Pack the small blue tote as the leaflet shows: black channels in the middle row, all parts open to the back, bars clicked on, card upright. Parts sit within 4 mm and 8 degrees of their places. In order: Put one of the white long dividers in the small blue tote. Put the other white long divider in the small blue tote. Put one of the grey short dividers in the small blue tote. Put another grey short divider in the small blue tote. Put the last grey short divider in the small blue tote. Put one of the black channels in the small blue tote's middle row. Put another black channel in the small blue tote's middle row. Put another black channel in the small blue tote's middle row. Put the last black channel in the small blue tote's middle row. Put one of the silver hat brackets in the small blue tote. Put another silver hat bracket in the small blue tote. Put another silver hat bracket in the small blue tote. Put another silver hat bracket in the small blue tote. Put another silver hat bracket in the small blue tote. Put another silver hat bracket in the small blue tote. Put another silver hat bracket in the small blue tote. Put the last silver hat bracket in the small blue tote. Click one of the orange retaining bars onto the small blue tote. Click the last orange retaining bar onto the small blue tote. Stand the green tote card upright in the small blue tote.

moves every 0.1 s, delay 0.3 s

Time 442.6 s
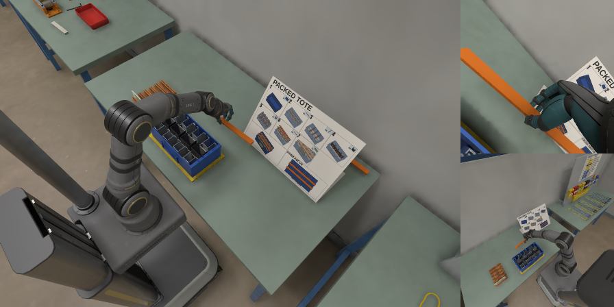C558 R491720428497600497573504568014t513524605i519550606m503551605e438632355

R464501495500501500500
R465501495
R467501496
R467501497499501501500
R468503496
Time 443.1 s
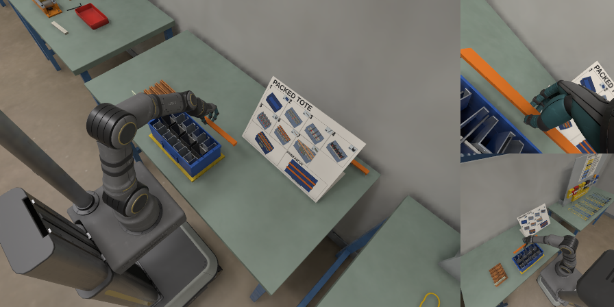C558 R476720427498600497574504568014t514524605i519550606m503551605e431629351

R470505496
R474506496
R480507496
R485506496
R490504497
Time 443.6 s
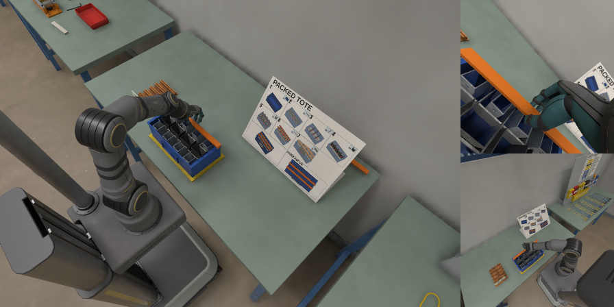C558 R461721425497600496574505567014t514524605i519550606m503551605e426627347

R493502498
R496501499
hold
hold
hold
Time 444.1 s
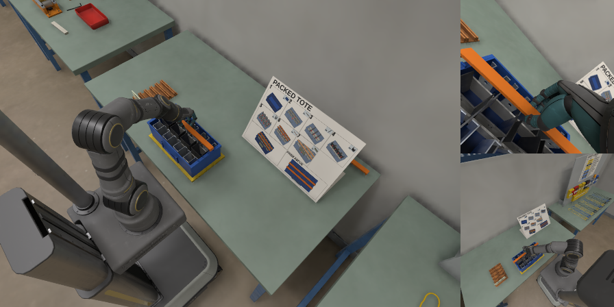C558 R456723424497600496574505567014t514524605i519550606m503551605e425627346

R501500500501500500500
R501502500501501499500
R502504501502501499500t502524491i497482492m501493497
R502505501
R502505501501501499500
Ri500483493
R501502500
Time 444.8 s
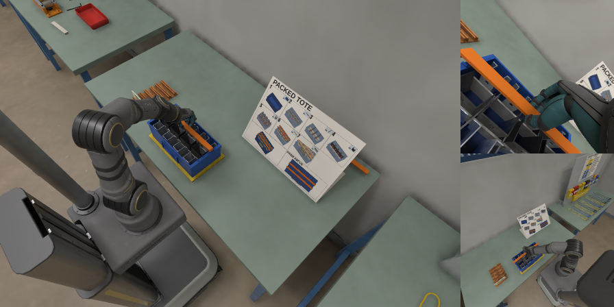C558 R455724424498600497575503566014t514524605i519550606m503551605e425627346

hold
hold
hold
R501499500
R502497501501499500500t501524491
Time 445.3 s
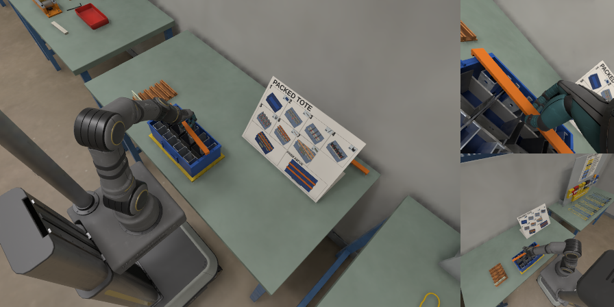C558 R455726425499600498575502566014t514524605i514551606m504550605e425628347

R502496502501498500500
R502497501501496500500
R501498500500494500500
R501500500500493500500t500524491
R501500500501493500500
R501501500501493500500
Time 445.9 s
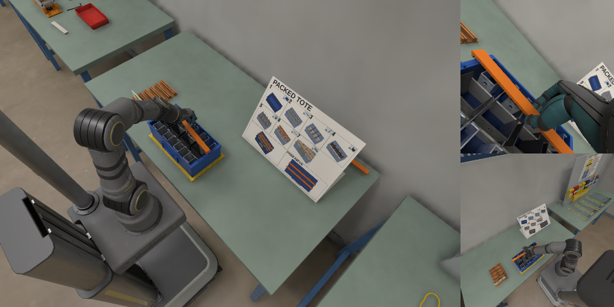C558 R456725425499600499574501567014t514524605i514551606m504550605e425627347

hold
R501500500500497500500
R501499500
hold
hold
